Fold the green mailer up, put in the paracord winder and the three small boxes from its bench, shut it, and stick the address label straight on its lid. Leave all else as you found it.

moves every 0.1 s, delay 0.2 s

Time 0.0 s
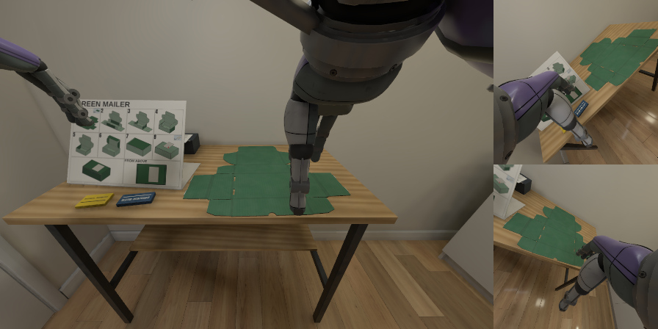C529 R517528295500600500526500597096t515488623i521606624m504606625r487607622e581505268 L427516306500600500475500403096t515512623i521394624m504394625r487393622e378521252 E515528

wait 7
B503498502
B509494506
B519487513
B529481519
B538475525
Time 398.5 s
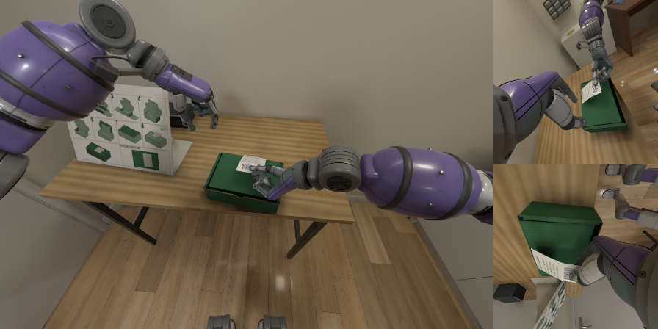C550 R504593321420512559489593466000t515540624i517550625m506545563r490543555e609552268 L473564335503600500400503491022t515479624i515428625m507456575r490460566e404544284 E500550

R500503500 L518517503500505500500
R500503500 L519517503500505500500
R500503500 L519517502500504500500
R500502500 L519517502500504500500
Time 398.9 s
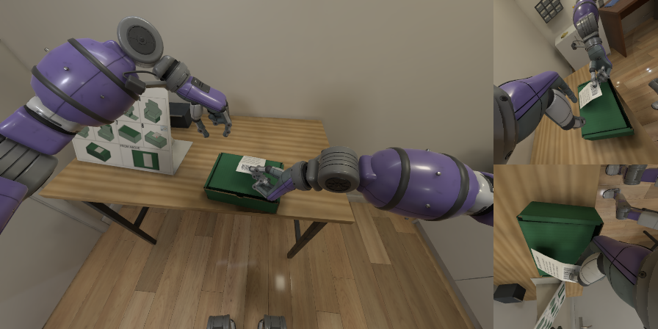C550 R504594321420512559489593466000t515540624i517550625m506545563r490543555e609552268 L480571336503600500400503499022t515479624i515428625m507456575r490460566e409548287 E500550

R500502499 L518517503501504500500
R500503499 L518517503501505500500
R500503500 L518516502500505500500
R500503501 L518516502500505500500
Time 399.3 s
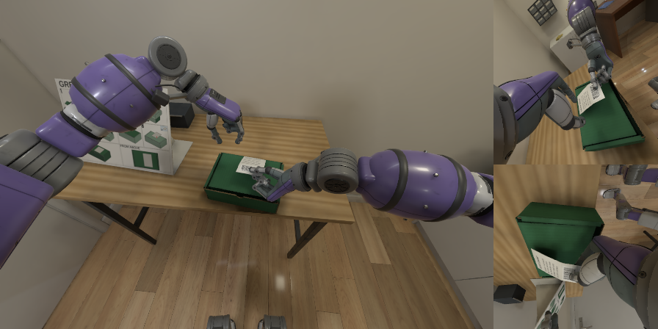C550 R504595321420512559489593466000t515540624i517550625m506545563r490543555e609553268 L488578337502600500400502505022t515479624i515428625m507456575r490460566e415551290 E500550

R500502500 L519517502500505500500
R500502500 L519517502500505500500
R500502500 L518517503500505500500
R500503500 L518517503501504500500
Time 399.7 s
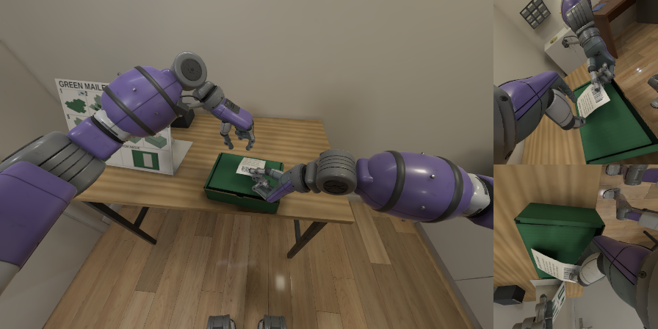C550 R504596321420512559489593466000t515540624i517550625m506545563r490543555e609553268 L496585338502600499401502512022t515479624i515428625m507456575r490460566e423554292 E500550

L518517503501504500500
R500502500 L517515502500504500500
L511510501500503500500
hold
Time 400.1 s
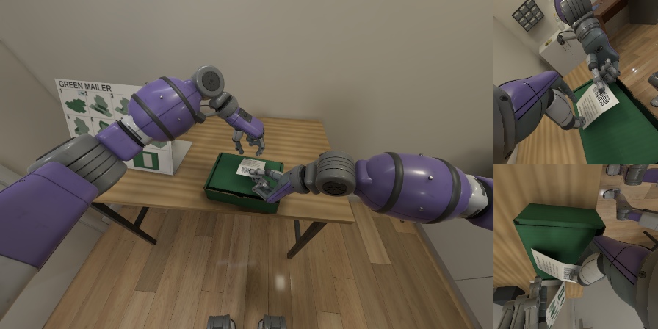C550 R504597321420512559489593466000t515540624i517550625m506545563r490543555e608554268 L503592339502600500402502519022t515479624i515428625m507456575r490460566e430556294 E500550

R500500500
L500500500
hold
hold
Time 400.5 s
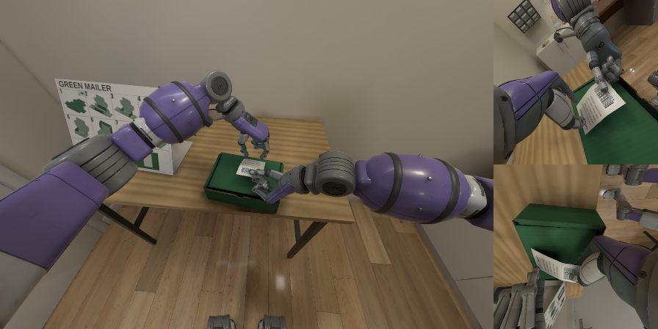C550 R504597321420512559489593466000t515540624i517550625m506545563r490543555e608554268 L506595340502600499402502521022t515479624i515428625m507456575r490460566e433557295 E500550

R500500501 L500500501
hold
R500500501 L500499501
hold
hold
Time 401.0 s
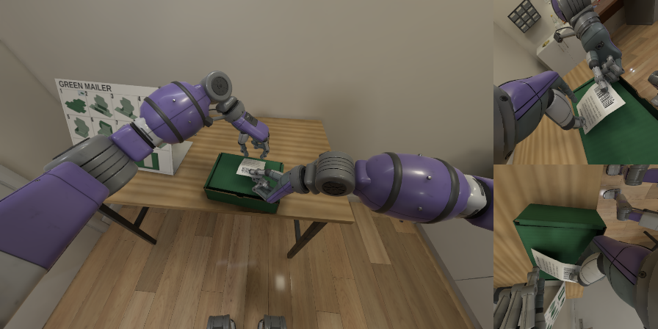C550 R504597321420512559489593466000t515540624i517550625m506545563r490543555e608554268 L506595340502600499402502521022t515479624i515428625m507456575r490460566e434557295 E500550

hold
R501500499 L500503500
R502501499 L501506500
R502502499 L501508499
R502502499 L500508499
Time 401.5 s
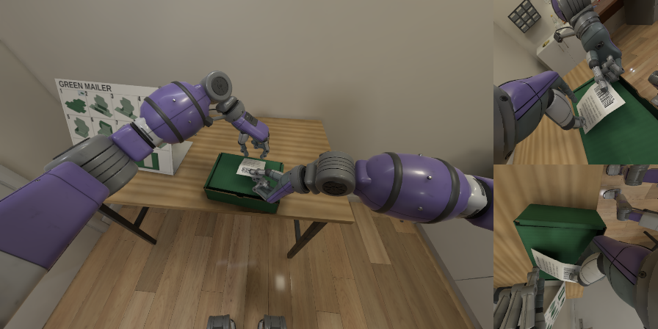C550 R505597321420512559489593466000t515540624i517550625m506545563r490543555e608554268 L506596340502600499402502521022t515479624i515428625m507456575r490460566e434557295 E500550

R502502498 L500508500
R502502498 L500508500e499500500
L501507500
L500505501
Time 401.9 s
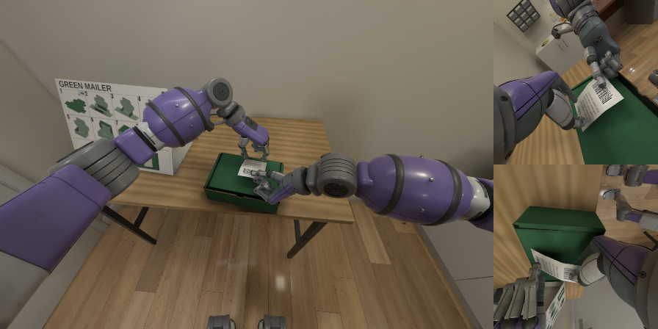C550 R505598320420512559489593466000t515540624i517550625m506545563r490543555e609554267 L506599340502600499402502521022t515479624i515428625m507456575r490460566e434559294 E500550

L500505500
L500505500
L500506500
L500506500
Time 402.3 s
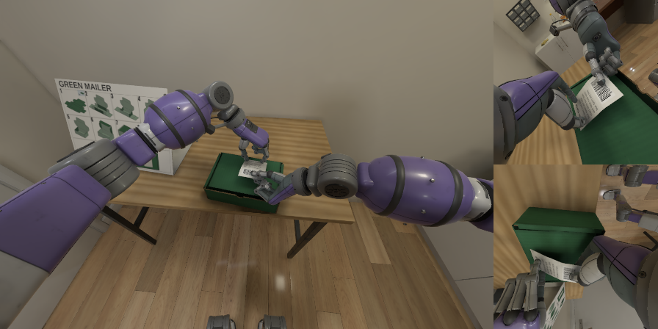C550 R506598320420512559489593466000t515540624i517550625m506545563r490543555e609554267 L506601340502600499402502521022t515479624i515428625m507456575r490460566e434559294 E500550

L500506500
L500505500
L500505500
L500505500
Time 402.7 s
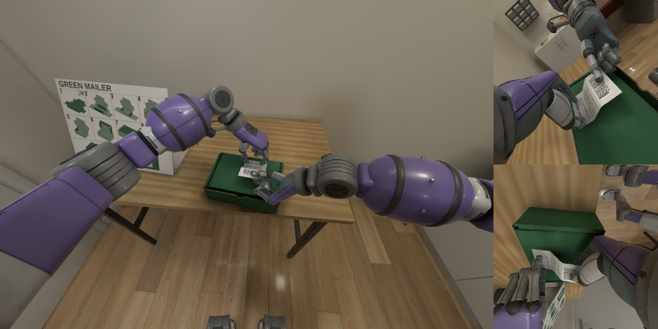C550 R506598320420512559489593466000t515540624i517550625m506545563r490543555e609554267 L506604340502600499402502521022t515479624i515428625m507456575r490460566e434560294 E500550

L500504500
Li500499500
hold
hold
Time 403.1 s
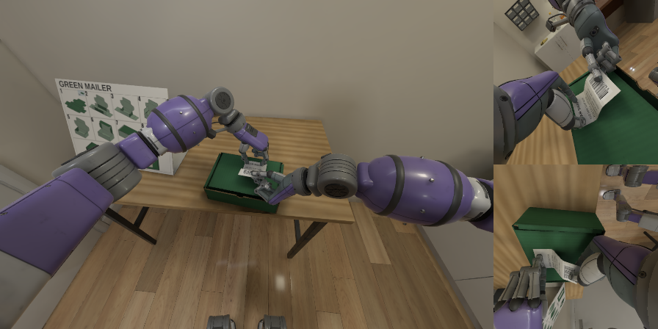C550 R506598320420512559489593466000t516540624i517550625m506545563r490543555e609554267 L507604340502600500402502521022t515479624i515428625m507456575r490460566e435560294 E500550

R500499499t502512496i502489495
R500498499t501504499i501496499 Li500500501
R500498499t500499500i500501500
R500498498t500499500 Lt499499501
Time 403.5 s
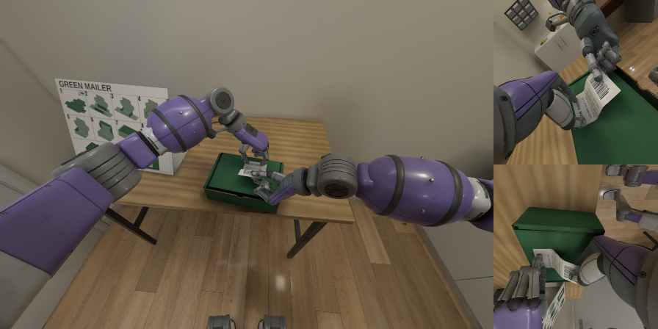C550 R506598320420512559489593466000t516540624i517551625m506545563r490543555e609554267 L507604340502600500402502521022t515479624i515428625m507456575r490460566e435560294 E500550

Rt500498499i500501499 Li500499500
R501499498t500497500i500501499
R501499498t500494500i499506499m500500502r500499502
R501499498t499491501i498512500m500499505r500499505 Lt499500500
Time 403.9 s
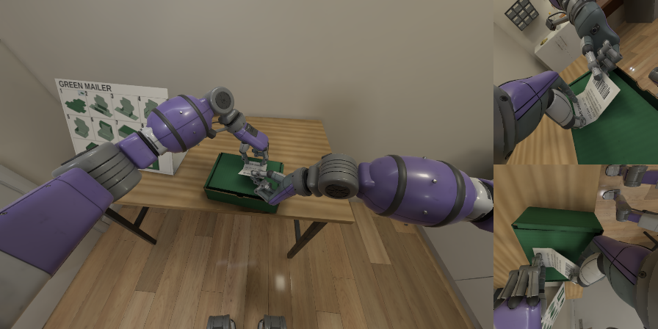C550 R506597320420512559489593466000t517538624i517554625m506545563r490543555e609554267 L507604340502600500402502521022t515479625i515427626m507456575r490460566e435560294 E500550

R502499496i498512500m500499504r500499505
R503499494t499495500i498509499m500498505r500499505
R504499492i498504499m500498504r500499505 Lt498500499
R504499491m500499504r500499505
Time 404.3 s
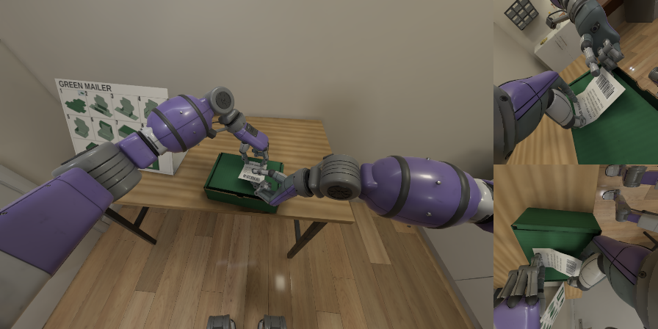C550 R506597319421512559489594466011t516530625i515568625m506544568r490542560e610553266 L507604340502600500402502521022t516478625i515427626m507456575r490460566e435560294 E500550

R505500492i499499500
R504500493i500498500m500501502 L499503500i499500500
R504500492499500500500i500497500
R504499492i500496500 L499503500500500500500t501500500
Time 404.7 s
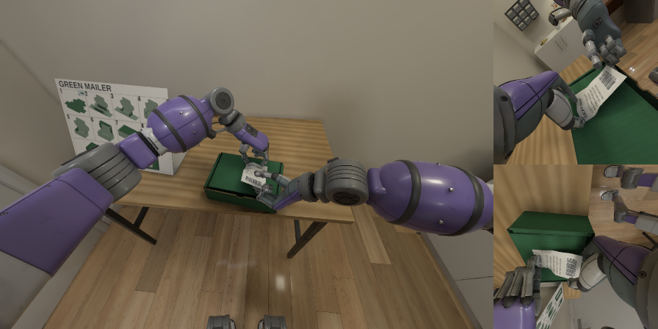C550 R508597316421512559489594466013t515528624i514571625m506542572r490541566e612553264 L507604340502600499402502521022t514479624i516427626m507456575r490460566e435560294 E500550

R507498491i500496501m500501502
R509497492i500496501
R510497492 Lt501501501
R510496492i500498500
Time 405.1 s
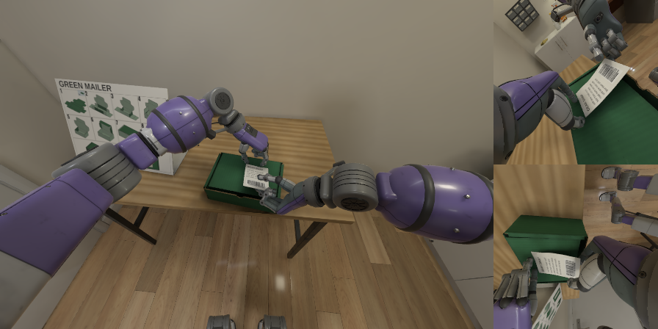C550 R510596312421513559489593466012t515528624i515567625m506543573r490541566e614551261 L506605340503600500402503521021t514478624i515427626m507456575r490460566e434560294 E500550

R510496492
R511495493 Lt502502501
R515491493500503500500
R521487494500506500500
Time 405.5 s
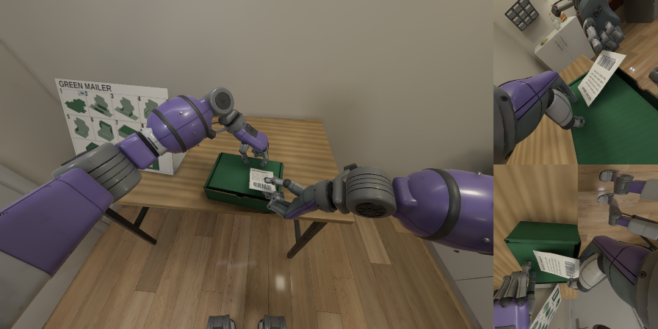C550 R515594309421513559489593466011t515528624i515565626m506543574r490541566e617548256 L507604340502600500402502521021t514478624i515427626m507456575r490460566e434560294 E500550

R526485494500507500500 Lt502502500
R526485494500507500500
R524485494500507500500i500500499
R519488496500505500500
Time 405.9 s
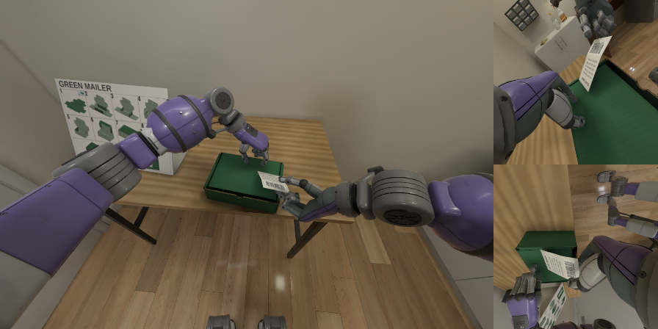C550 R524589306426513565487593466011t515528624i515565626m506543574r490541566e622542248 L507604340502600500402502522022t514478625i515427626m507456575r490460566e434560294 E500550

R511494499500503500500
Ri500501500
hold
hold
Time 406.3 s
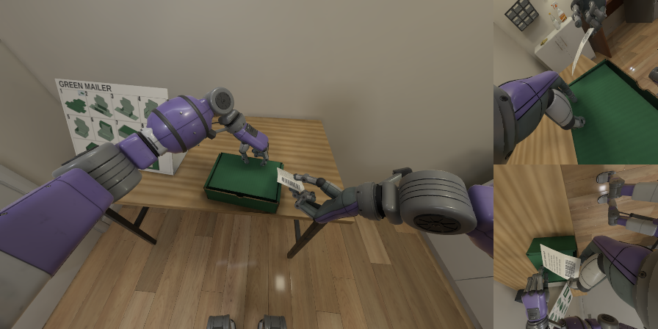C550 R531585305430513570485593467011t515528624i515565625m506543574r490541566e625536239 L507604340502600500402502522022t514479624i515427626m507456575r490460566e434560294 E500550

R500500500
Ri500501500
Lt503502501
Ri499501501
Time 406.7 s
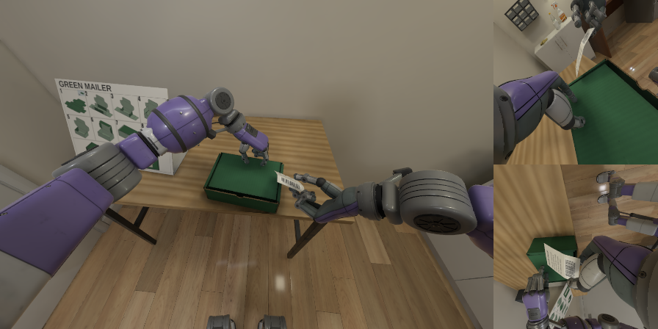C550 R531585305430513570485593467011t515528624i515565625m506543574r490541566e625536239 L507604340502600500402502522022t515479624i515427626m507456575r490460566e434560294 E500550

Ri499501501
Lt503503500
hold
hold
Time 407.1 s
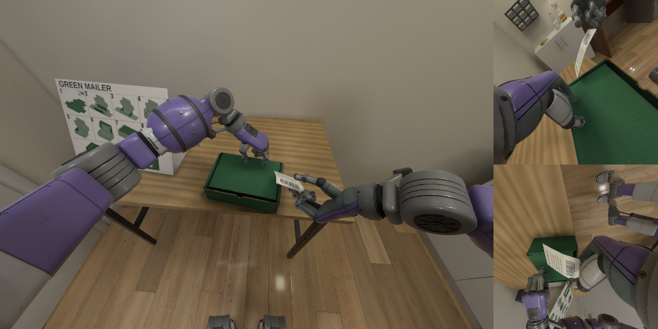C550 R531585305430513570485593467012t515528624i515567626m506543574r490541566e625536239 L507604340502600500402502522022t515478625i515427626m507456575r490460566e434560294 E500550

Ri500499500
hold
hold
Ri500499499
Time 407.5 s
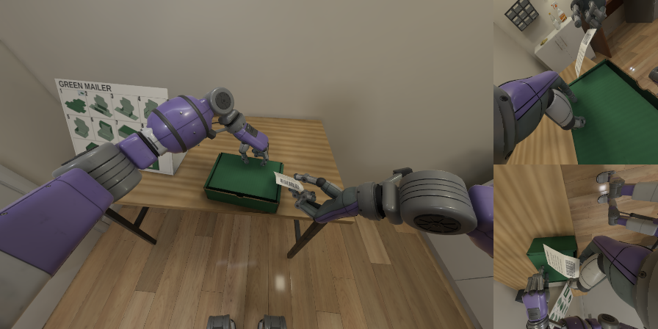C550 R531585305430513570485593467012t515528624i515567626m506543574r490541566e625536239 L507604340502600500402502522022t515479624i515427626m507456575r490460566e434560294 E500550

hold
hold
hold
hold
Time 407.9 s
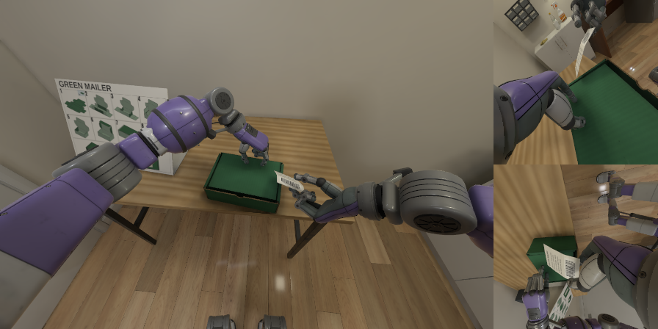C550 R531585305430513570485593467011t515528624i515565625m506543574r490541566e625536239 L507604340502600500402502522022t515479624i515427626m507456575r490460566e434560294 E500550

R497498503500499499500 L498496500498500500500t502502501
R494496505500499497500 L498488501497500500500
R492495507501499496500 L499482503496500500500t499500500
R492495506501499496500 L499482502496500501500t498498500
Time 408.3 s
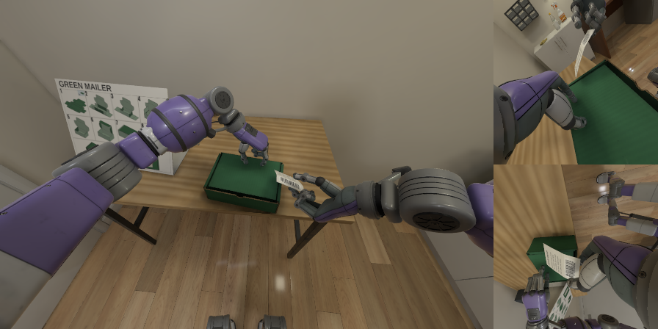C550 R530585306430514570486593467011t515528624i515565625m506543574r490541566e625537239 L506603340502600498402502522024t517481625i515427626m507456575r490460566e435560294 E500550

R492495506500499497500 L500483502496500501500
R492495506500499497500i500501501 L500483502497500501500
R492495507500499496500 L500482502497500501500
R492496507500499496500 L499483502496500501500
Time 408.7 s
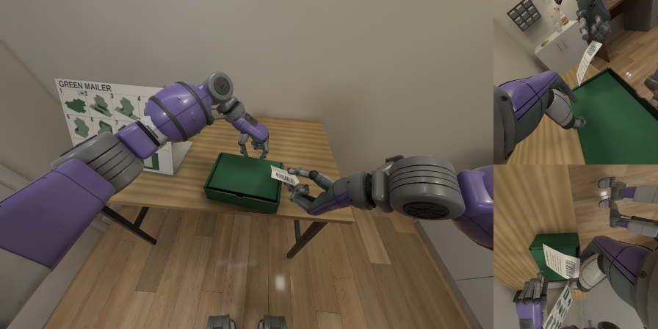C550 R526583308429517569491594468011t515528624i515565625m506543574r490541566e623539245 L506596341501600493402503521023t515479625i515427626m507456575r490460566e436556296 E500550

R489499507500499496500 L499489502
R486503508500499497500 L500496501498500500500
R484505509500499497500 L500499500498500500500
R485506509500499496500
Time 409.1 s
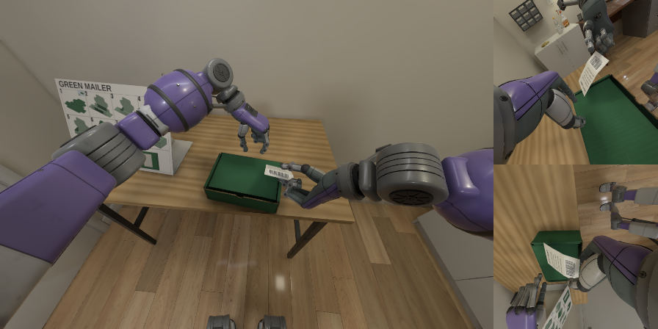C550 R522582311429521568497595468012t515528624i515566626m506543574r490541566e621541252 L505590341500599489402503521022t515479625i515427626m507456575r490460566e438553298 E500550

R485506508501499496500i500499499 L500499500499500501500
R484505508501499496500e486505523 L500500500498500501500
R484506509500499496500 L500500501
R484506509500499496500 L500500501499500500500
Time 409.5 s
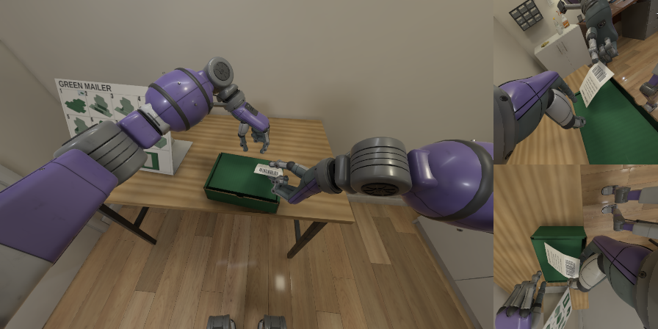C550 R516584314429524567502595468011t515528624i515566625m506543574r490541566e616545261 L506590341500599487402503521022t515479625i515427626m507456575r490460566e439552298 E500550

R485506509500499496500 L500499500499500500500
R485505508500499496500 L500499500498500501500
R485505508500499497500 L500499500498500501500
R485505508500499497500
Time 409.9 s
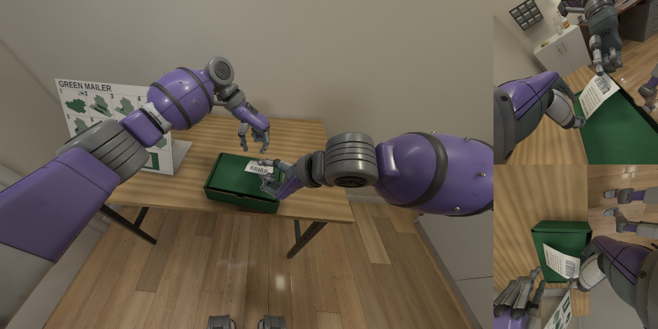C550 R510587318430528566508595469011t515528624i515565625m506543574r490541566e609547270 L506590341499599484402503521022t515479625i515427626m507456575r490460566e441552298 E500550

R491503506 L500499500499500500500
R497501502500500499500
hold
hold
